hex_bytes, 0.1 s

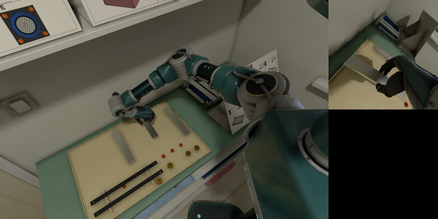R -149 719 544, -1 100 0, 86 1 51, 29, tips 16 24 124, 24 68 126, 7 68 125, -10 43 56, -22 41 51. Base. Camera 1649, -5 76 65, 100 7 0

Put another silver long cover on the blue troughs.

81D8D87F6800800800D96800800800800800800800800800800800800800800800800800800
